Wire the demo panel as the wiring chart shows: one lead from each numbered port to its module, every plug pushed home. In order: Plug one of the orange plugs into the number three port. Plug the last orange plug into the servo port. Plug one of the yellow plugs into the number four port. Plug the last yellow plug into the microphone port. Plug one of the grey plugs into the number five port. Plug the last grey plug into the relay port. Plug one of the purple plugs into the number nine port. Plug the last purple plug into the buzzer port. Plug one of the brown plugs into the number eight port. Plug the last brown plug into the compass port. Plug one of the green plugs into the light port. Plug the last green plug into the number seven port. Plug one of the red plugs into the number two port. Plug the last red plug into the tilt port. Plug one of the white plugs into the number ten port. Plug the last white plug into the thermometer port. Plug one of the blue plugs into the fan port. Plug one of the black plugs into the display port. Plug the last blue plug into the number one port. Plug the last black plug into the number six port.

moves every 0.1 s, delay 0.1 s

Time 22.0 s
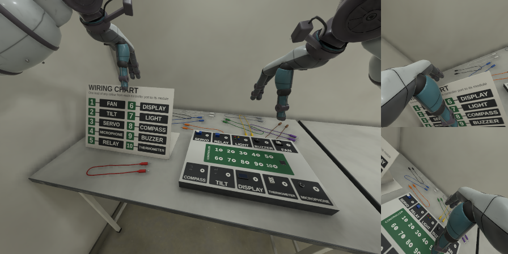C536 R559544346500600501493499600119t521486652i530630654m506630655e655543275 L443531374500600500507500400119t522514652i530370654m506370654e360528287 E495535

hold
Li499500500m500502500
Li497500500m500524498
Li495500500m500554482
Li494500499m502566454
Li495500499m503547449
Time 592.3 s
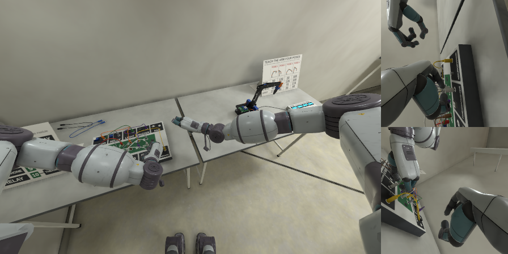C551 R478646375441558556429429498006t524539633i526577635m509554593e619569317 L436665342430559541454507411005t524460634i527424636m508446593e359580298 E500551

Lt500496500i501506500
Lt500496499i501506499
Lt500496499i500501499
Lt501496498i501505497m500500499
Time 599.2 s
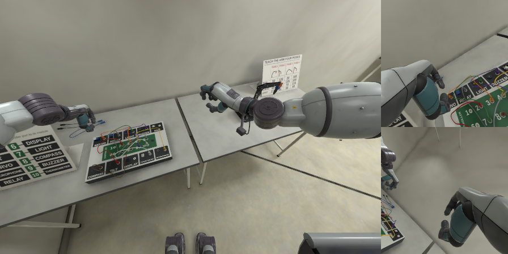C551 R514591361451571550449430550006t524539633i526577635m509554593e656532281 L372627358501600500534500406006t524460633i526423635m509446593e325543235 E500551

Re503499494
R500500501
hold
L500500500
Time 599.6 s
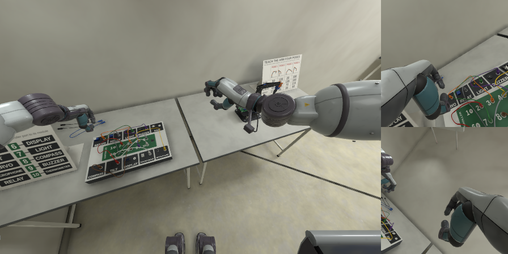C551 R517586360450570550450429550006t524539633i526577635m509554593e658531276 L371627358500600500534500406006t524460633i526423635m509446593e325543235 E500551

R500500500
L501499499
L501499500
hold
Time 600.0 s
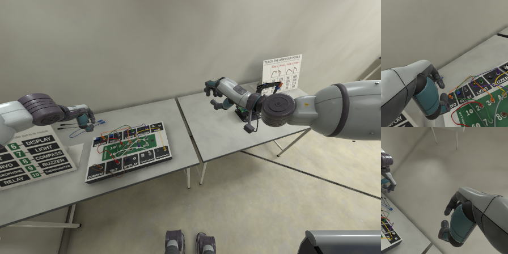C551 R517586360450570550450429550006t524539633i526577635m509554593e658531276 L371627358500600500534500406006t524460633i526423635m509446593e325543235 E500551

hold
hold
hold
B502498500
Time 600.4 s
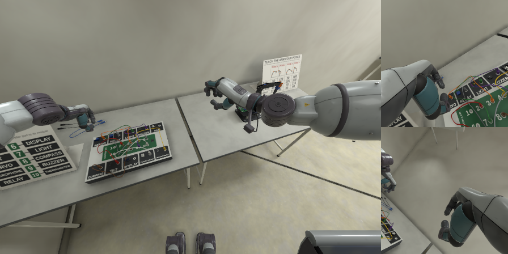C551 R517586360450570550450429550006t524539633i526577635m509554593e658531276 L372627358500600500534500406006t524460633i526423635m509446593e325543235 E500551

B505494500
B511487500
B517480499
B522474499
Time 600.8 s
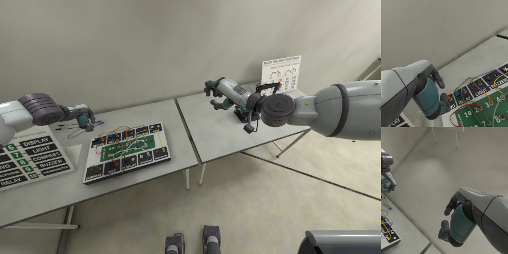C551 R517586360450570550450429549006t524539633i526577635m509554593e658531276 L372627359500600500534500406006t524461633i526423635m509446593e325543235 E500551

B525469499
R502501502499500500500 B528466499
B529464498
B530463498
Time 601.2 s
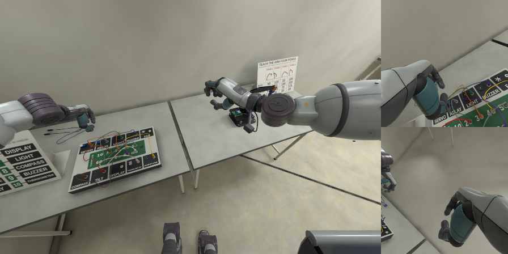C551 R517586360450571550450429550006t524539633i526577635m509554593e656531275 L372627358500600500534500406006t524460633i526423635m509446593e323543233 E500551

B530463499
B529465499
L500500500 B527468499
B524472499
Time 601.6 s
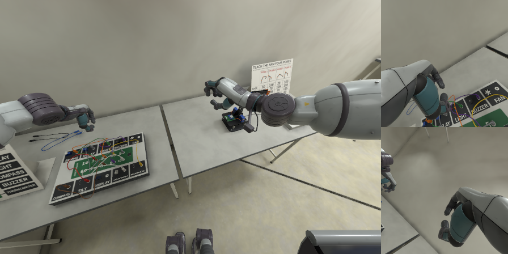C551 R517587360450571550450429550006t524539633i526577635m509554593e655530275 L372627358500600500534500406006t524460633i526423635m509446593e323543233 E500551

B520477499
R498499498 B514482499
B509489499
B504495500
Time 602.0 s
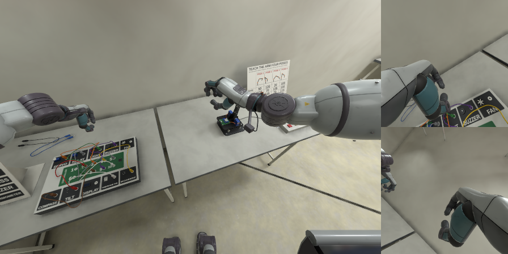C551 R517587360450571550450429550006t524539633i526577635m509554593e656530275 L371627358500600500534500406006t524460633i526423635m509446593e324543234 E500551

hold
hold
hold
hold
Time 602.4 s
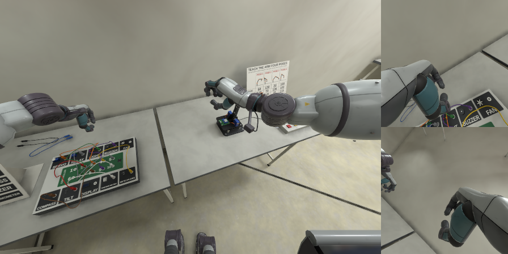C551 R517586360450571550450429550006t524539633i526577635m509554593e658530277 L372627358500600500534500406006t524460633i526423635m509446593e326543235 E500551

hold
L482502505t500502500i499498500
L462505509
L448507511500499500500i500498500
